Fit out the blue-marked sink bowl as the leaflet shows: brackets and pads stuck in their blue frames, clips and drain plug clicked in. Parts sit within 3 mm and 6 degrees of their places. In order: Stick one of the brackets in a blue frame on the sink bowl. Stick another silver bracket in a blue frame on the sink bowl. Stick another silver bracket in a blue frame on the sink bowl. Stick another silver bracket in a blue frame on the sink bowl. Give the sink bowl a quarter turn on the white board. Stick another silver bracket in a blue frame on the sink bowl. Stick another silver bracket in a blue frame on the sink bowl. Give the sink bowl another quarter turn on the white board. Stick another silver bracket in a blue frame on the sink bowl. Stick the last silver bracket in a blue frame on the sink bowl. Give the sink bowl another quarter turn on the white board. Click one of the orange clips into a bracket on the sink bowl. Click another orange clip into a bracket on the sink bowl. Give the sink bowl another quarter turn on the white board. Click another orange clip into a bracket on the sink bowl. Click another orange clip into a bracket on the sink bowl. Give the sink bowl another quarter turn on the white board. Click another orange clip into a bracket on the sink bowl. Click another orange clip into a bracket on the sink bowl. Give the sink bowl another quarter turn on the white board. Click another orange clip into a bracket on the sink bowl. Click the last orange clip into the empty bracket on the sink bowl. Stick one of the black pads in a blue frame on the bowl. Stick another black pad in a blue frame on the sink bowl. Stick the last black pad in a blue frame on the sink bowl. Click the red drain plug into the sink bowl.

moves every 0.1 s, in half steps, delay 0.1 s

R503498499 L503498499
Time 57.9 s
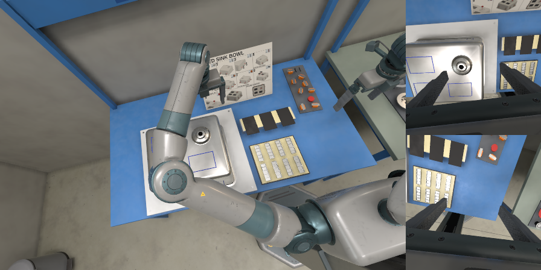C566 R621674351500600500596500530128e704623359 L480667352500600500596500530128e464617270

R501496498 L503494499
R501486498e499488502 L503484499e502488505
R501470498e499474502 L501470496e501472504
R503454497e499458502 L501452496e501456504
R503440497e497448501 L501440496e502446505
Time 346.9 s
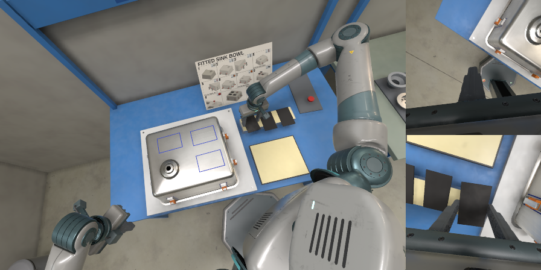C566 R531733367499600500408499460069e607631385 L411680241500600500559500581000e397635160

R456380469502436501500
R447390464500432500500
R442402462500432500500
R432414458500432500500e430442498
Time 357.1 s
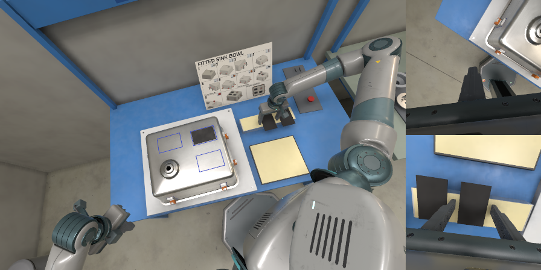C566 R558749374500600500402500478086e634643377 L411680241500600500559500581000e397635160

R501502498500500500460
R501502498500500500460
R501502498500500500490
R501502498500500500490
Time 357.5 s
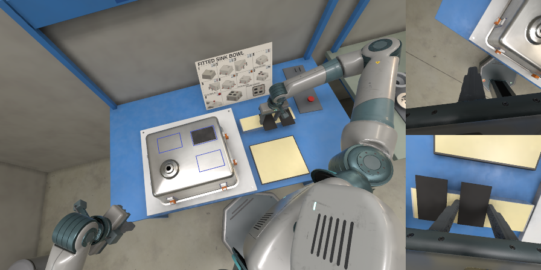C566 R558749374500600500402500478069e634644377 L411680241500600500559500581000e397635160

R501502498500500500490
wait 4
R498486495500498500500
R493468491500494500500
R483442481500486500500
R470420470500478500500
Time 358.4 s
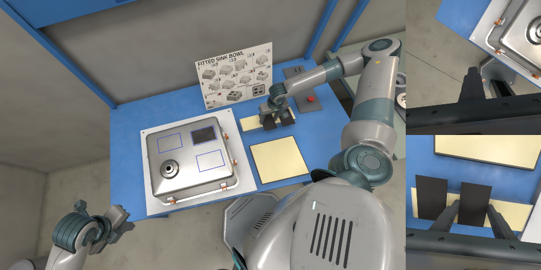C566 R557747373500600500403500476069e634643377 L411680241500600500559500581000e397635160

R453402453500464500500e464460517 Le499500502
R437392439500452500500e438454524
R423388425501440498500e416444533
R413390417501434498500e393440536
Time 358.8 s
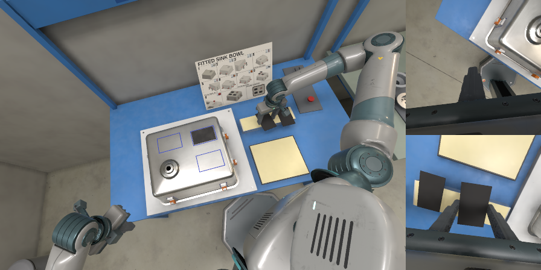C566 R549732366500600501410500457069e627636380 L411680241500600500559500581000e397635160

R409396411498430499500e380438533
R404404408498428499500e364436529
R403416405498426499500e356436522
R399426404498426499500
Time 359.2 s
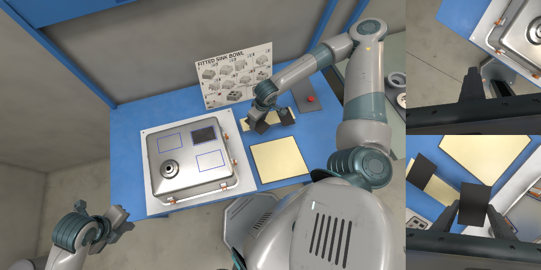C566 R534715352500600501433501426069e606625385 L411680241500600500559500581000e397635160

R397438403498426499500
R393446402498426499500
R390456398497426501500e331464485
R385466396499426502500e323466472
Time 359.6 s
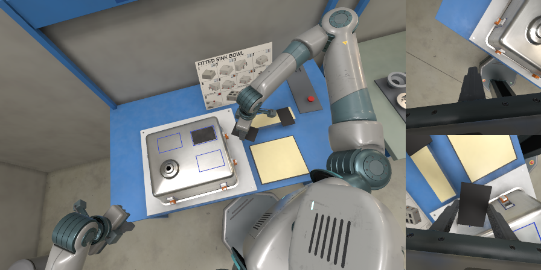C566 R516705336501600501470501405069e579617385 L411680241500600500559500581000e397635160

R379478394499430502500e322480463
R379486394499434502500e326490452
R391494403497448501500e348500449
R407498417497460501500e375502450
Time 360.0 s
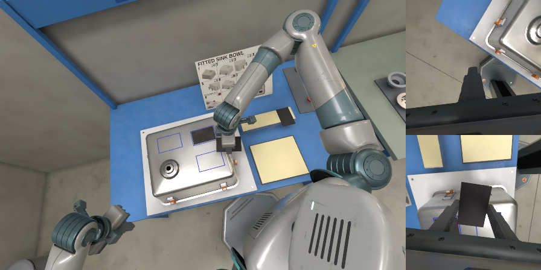C566 R496701320501600501509501400069e550614378 L411680241500600500559500581000e397635160

R431502439499474502500
R449502458
R473500475
R488500487499498502500
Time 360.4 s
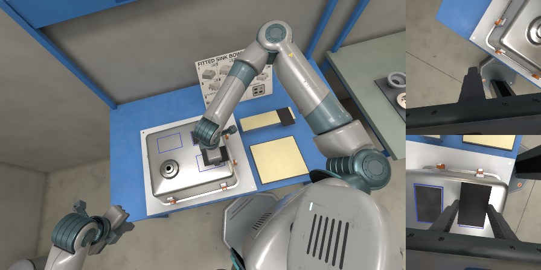C566 R484702309501600501523500403069e537614372 L411680241500600500559500581000e397635160

hold
hold
R502498501
hold
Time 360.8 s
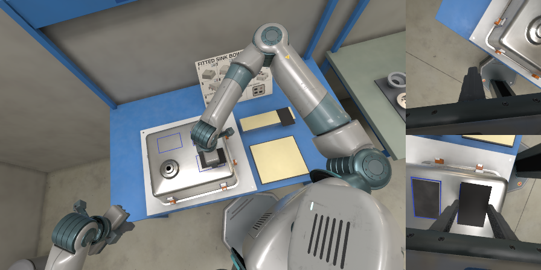C566 R483702309500600500524500403069e536614371 L411680241500600500559500581000e397635160

R500504500
R496514499
R492526499
R487532500500498500500
R485534499
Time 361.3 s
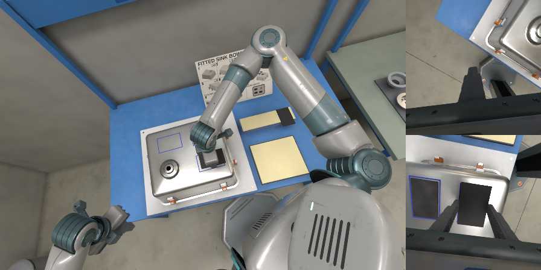C566 R481706309501600500524500403069e535617371 L411680241500600500559500581000e397635160

R488530498
R494522498
R498514499
R502508501
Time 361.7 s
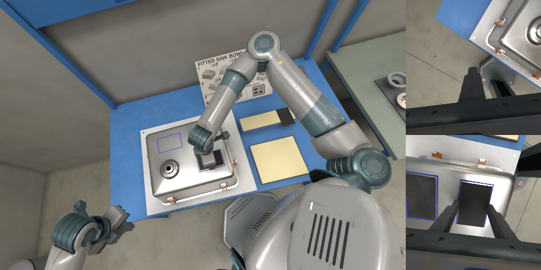C566 R480710308501600500525500403069e533620371 L411680241500600500559500581000e397635160

R502508501
R504506499
hold
hold
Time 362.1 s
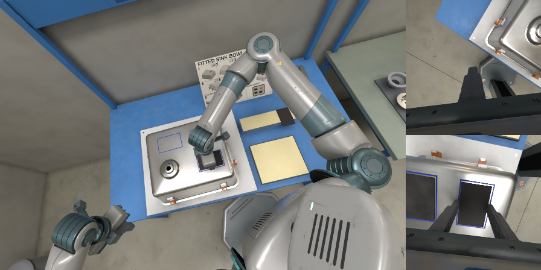C566 R480711308500600500525500403069e533621371 L411680241500600500559500581000e397635160

hold
R503500499
hold
R503500499500500500517
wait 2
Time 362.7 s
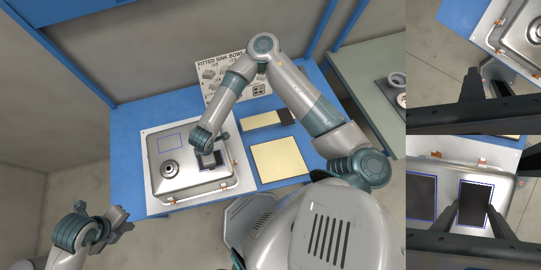C566 R480711308500600500525500403086e532621371 L411680241500600500559500581000e397635160

hold
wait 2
R504494501
R504488501
R504484501
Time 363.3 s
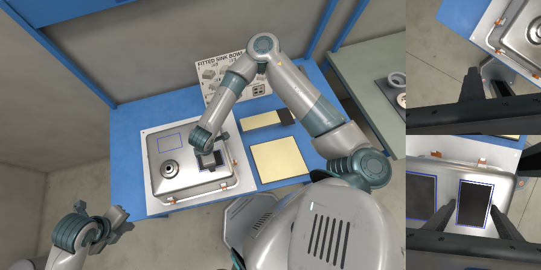C566 R480710308501600500525500403086e533621371 L411680241500600500559500581000e397635160

R504486501500500500460
R502490501500500500460
R502494501500500500460
R503496499500500500486
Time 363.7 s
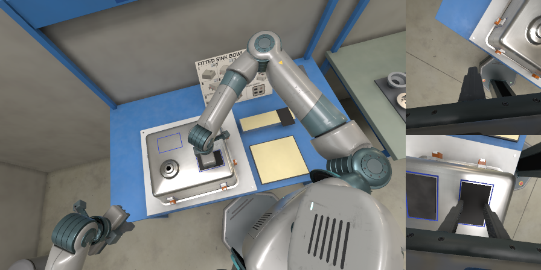C566 R480709309501600500525500403041e533620371 L411680241500600500559500581000e397635160

hold
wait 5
R504500501
R506500502
hold
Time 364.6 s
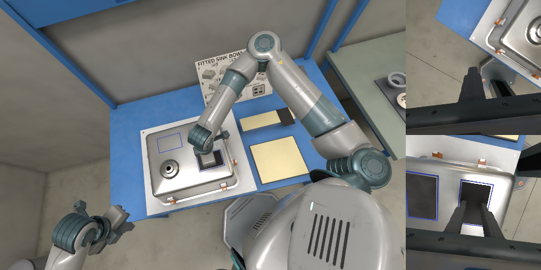C566 R480709309501600500525500403036e533620371 L411680241500600500559500581000e397635160

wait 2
R503498499
hold
R503500499
R503506499
R504512499
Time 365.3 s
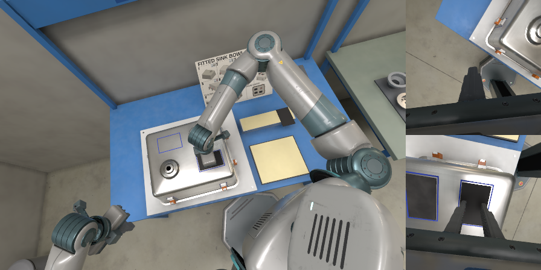C566 R480709309501600500525500403036e533620371 L411680241500600500559500581000e397635160

R504518499
R504516499
hold
hold
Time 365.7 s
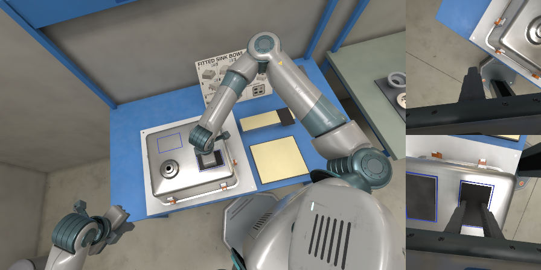C566 R480710309500600500525500403036e533621371 L411680241500600500559500581000e397635160

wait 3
R512492507500504500500
R524474515500508500500e529476513
R546462532498518499500
R566456547497528501540
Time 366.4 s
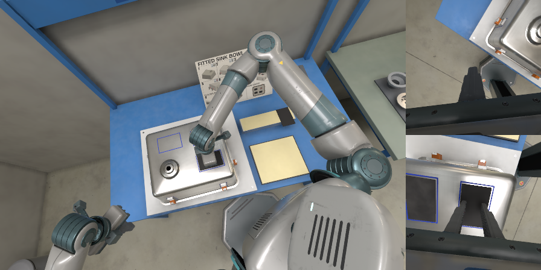C566 R482709310501600500522500402036e537619373 L411681241500600500559500581000e397635160

R593464566496540501540
R613476582496550499540e647488553
R626488593496558499511e669496551
R631500597497562497500e680506544
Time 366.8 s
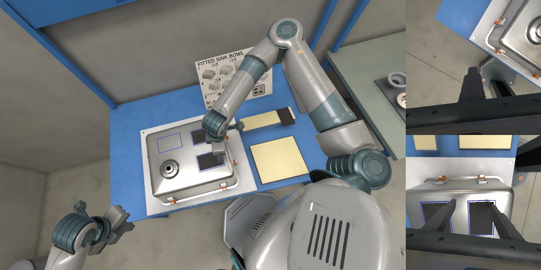C566 R499703323500600498495498400086e559616381 L411680241500600500559500581000e397635160

R635512598497564497500e686516532
R635520596497564497500
R636530594499564497500
R635538592499566496500
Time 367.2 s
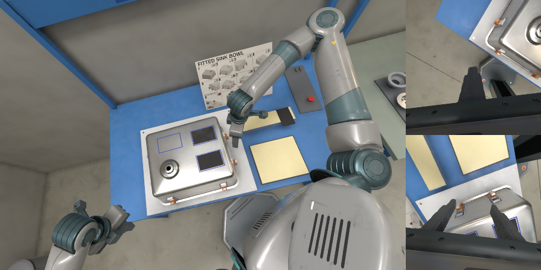C566 R517705337499600496464496407086e591620386 L411680241500600500559500581000e397635160

R635548590501566496500
R632556588501566496500e671550469
R631562586503564497500
R629566583503562497500
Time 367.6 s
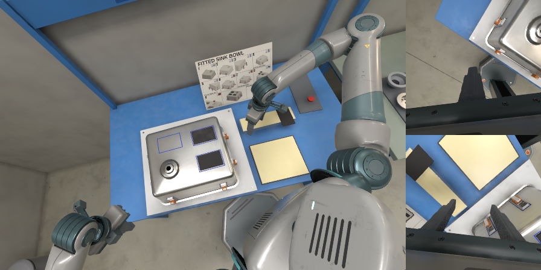C566 R539713352499600496433496426086e621628381 L411680241500600500559500581000e397635160

R630570581506560496500
R628574581506558496500
R629576579505556498500
R628574576505550498500
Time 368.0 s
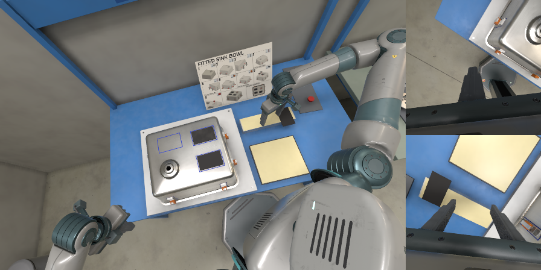C566 R559725366500600497412499453086e644637371 L411680241500600500559500581000e397635160

R617566566504542499500
R603554557504530499500
R578538543504520499500
R557524531503512499500
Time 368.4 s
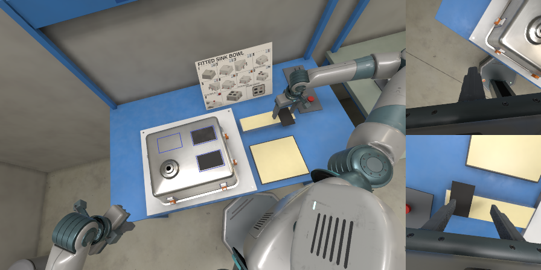C566 R579736377499600499403499475086e658642360 L411680241500600500559500581000e397635160

R532512518
hold
hold
hold
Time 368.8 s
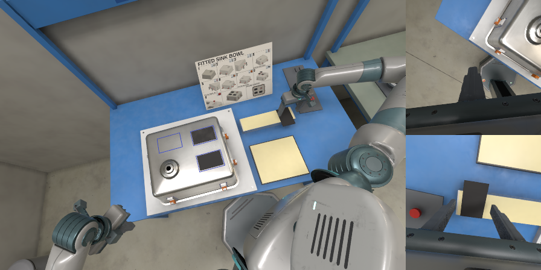C566 R583738380500600500402500478086e661642358 L411680241500600500559500581000e397635160

hold
hold
hold
R499498497
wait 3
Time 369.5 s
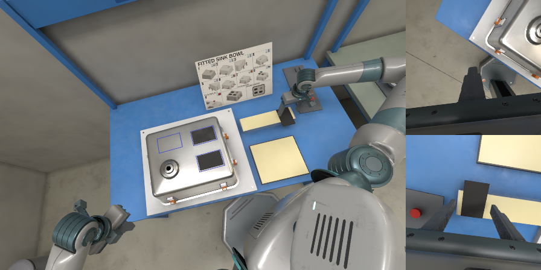C566 R583738380500600500402500478086e660642358 L411680241500600500559500581000e397635160

hold
R499518497
R499538496
R499554496
R499556497503502499500
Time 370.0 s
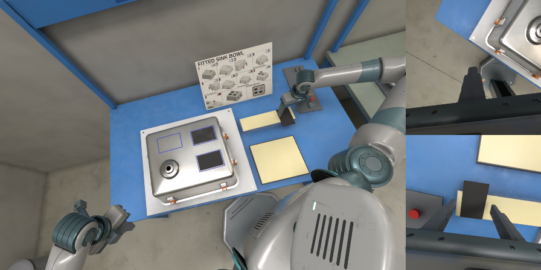C566 R583743379500600500402500478086e659643360 L411680241500600500559500581000e397635160

R499548497
R501534496
R501518498
R501508498500500500460
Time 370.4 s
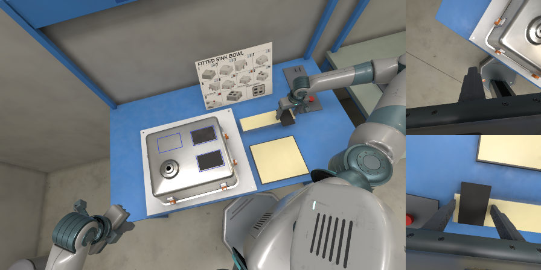C566 R582749379501600501402501479086e656644362 L411680241500600500559500581000e397635160

R501504498500500500460
R503504499500500500460
R501504498500500500490
R501504498500500500490
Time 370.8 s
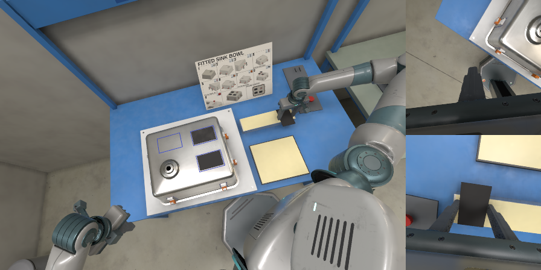C566 R582749379501600501402501479069e656644362 L411680241500600500559500581000e397635160

R501504498500500500490
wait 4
R497488497
R489472496500502500500
R471448492498506499500
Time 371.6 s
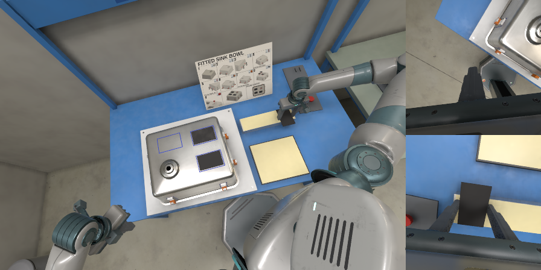C566 R582748379501600501402501479069e656644362 L411680241500600500559500581000e397635160

R454430485496512499500
R427418478494518498500
R406410472492526497500
R386408467491530497500e407468564 Le499500502
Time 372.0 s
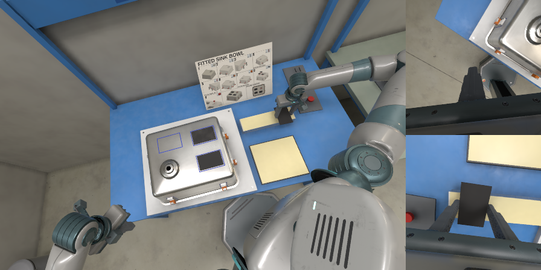C566 R574738377501600499401501486069e651642367 L411680241500600500559500581000e397635160

R376410466491532497500e387462570
R373414464491534497500e375456567
R369418463493536495500
R365424462493538495500
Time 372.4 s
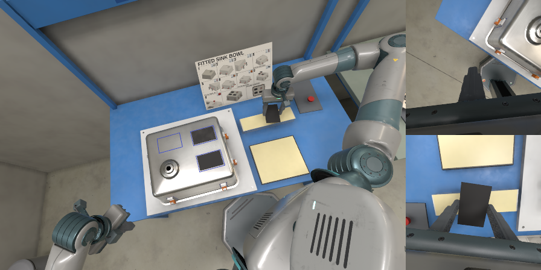C566 R551722371503600493400503507069e632635377 L411680241500600500559500581000e397635160

R363428461495538496500
R361434462495540496500e351458540
R359438461497540497500e349454530
R357442461497542497500
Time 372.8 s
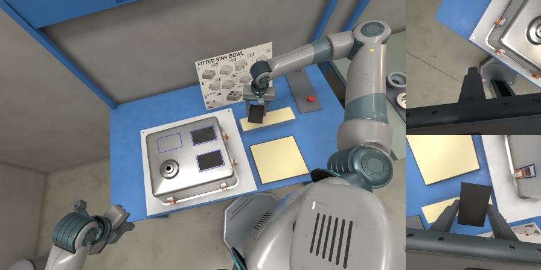C566 R528711365504599490405507529069e608628385 L411680241500600500559500581000e397635160

R356446458499544496500
R354452457499544496500
R354458457501546496500e343468494
R352466457503548497500e344468484
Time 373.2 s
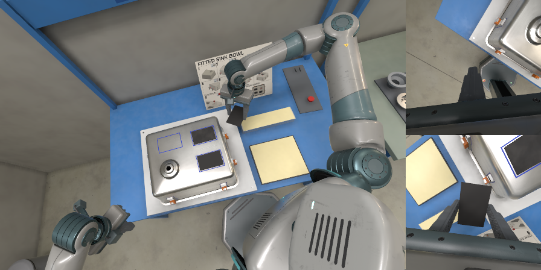C566 R507704360504599488413510549069e583622386 L411680241500600500559500581000e397635160

R352470457505548498500e348468474
R351478454507548498500e347474465
R351482452509548499500e347480457
R351490448509548499500e348488449
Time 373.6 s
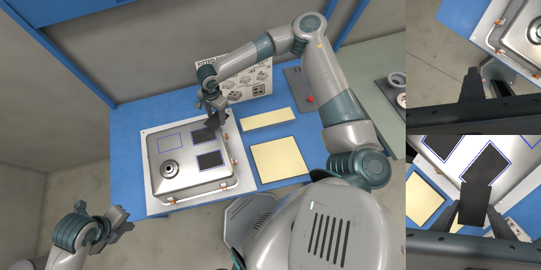C566 R479699352504599490433510573069e558617381 L411680241500600500559500581000e397635160

R353496447510548502500e352492440
R354502445510548502500e355496430
R354504445512546502500e359500421
R355506441511542504500e359506413
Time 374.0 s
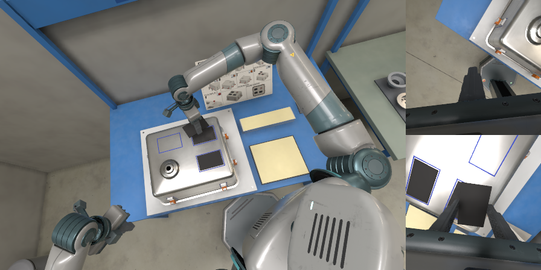C566 R458699344503600494452507587069e534616370 L411680241500600500559500581000e397635160

R360508440511536504500e366514406
R376508444509528503500e382518408
R394506451505522504500e402522418
R423504461503514503500
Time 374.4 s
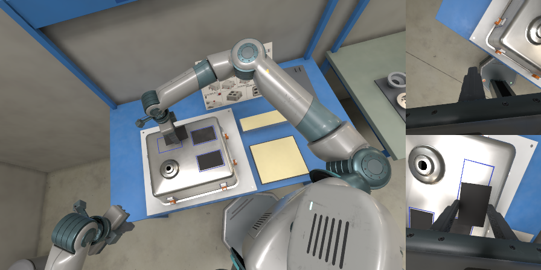C566 R435701335502600499470502595069e514618356 L411680241500600500559500581000e397635160

R446502472501508503500
R471502485501504503500
R488500493
hold
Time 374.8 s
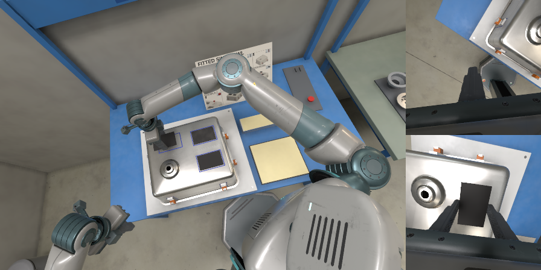C566 R426701330501600500475500597069e508620350 L411680241500600500559500581000e397635161

hold
hold
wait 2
R506498500
R508496501
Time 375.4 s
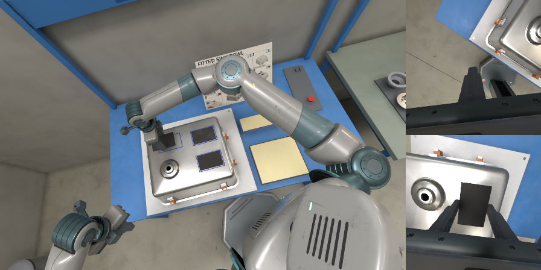C566 R426701330500600500475500597069e508620350 L411680241500600500559500581000e397635160

hold
hold
hold
hold
R509510503
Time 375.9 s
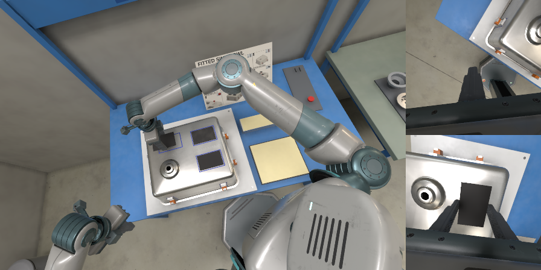C566 R426701330500600500475500597069e508619350 L411680241500600500559500581000e397635160

R515522505
R521534508
R523536508
R521534506500502500500
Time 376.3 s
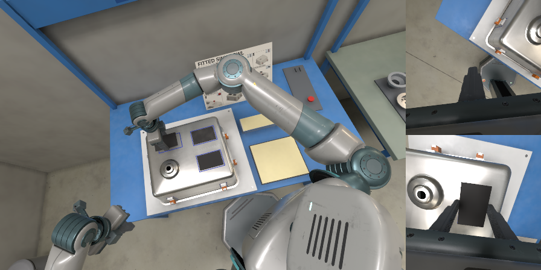C566 R428706331500600500475500597069e509622352 L411680241500600500559500581000e397635160

R518528504
R512520502
R506512500
R504508499
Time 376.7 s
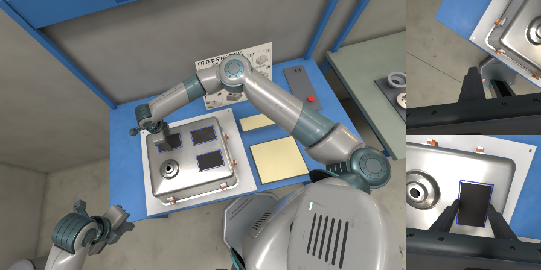C566 R430710332501600500476500597069e510624354 L411680241500600500559500581000e397635160

R504506499
R504504499
hold
hold
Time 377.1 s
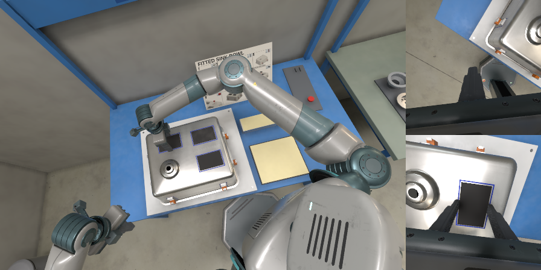C566 R430711332500600500476500597069e510624354 L411680241500600500559500581000e397635160

R502502501500500500517
Re496498494
hold
hold
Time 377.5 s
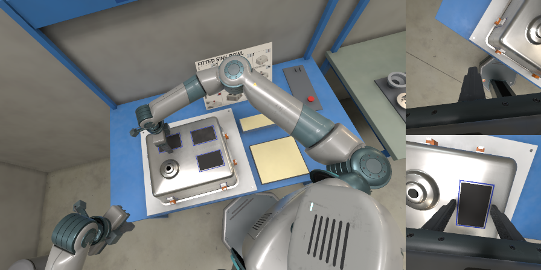C566 R430711332500600500476500597086e510624354 L411680241500600500559500581000e397635160

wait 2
R504494499
R504488499
R504484499500500500500
R504484499500500500460
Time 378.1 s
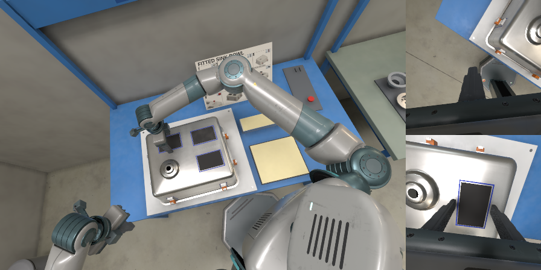C566 R430710332501600500476500597086e510623354 L411680241500600500559500581000e397635160

R504488499500500500460
R503494499500500500468
hold
R503498499
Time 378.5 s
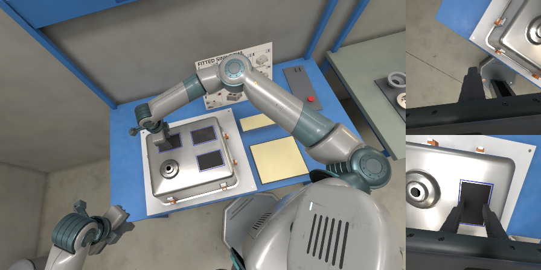C566 R430709332501600500476500597036e510623354 L411680241500600500559500581000e397635160

hold
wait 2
R504504499
R504510499
R504516499
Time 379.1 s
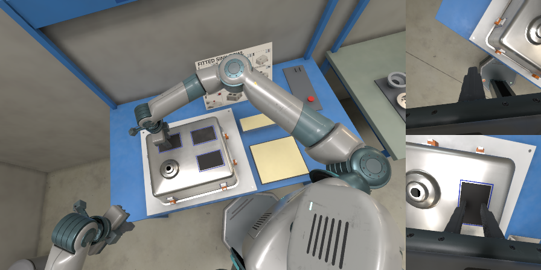C566 R430710332501600500476500597036e510623354 L411680241500600500559500581000e397635160

R503516499
R503514499
hold
hold
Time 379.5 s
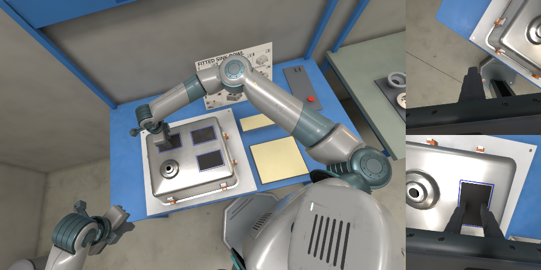C566 R430710332500600500476500597036e510624354 L411680241500600500559500581000e397635160

hold
hold
R515496505e505492504
R528478510
R556468522
